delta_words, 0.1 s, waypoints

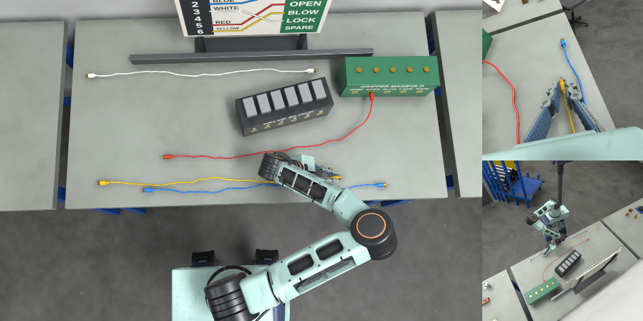R 295 1327 223, 75 66 1, 2 -1 -100, 13. Base. Camera 1352, 0 98 20, 100 0 0

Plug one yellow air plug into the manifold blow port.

R up 20 ccw 1 close 13 B501500500
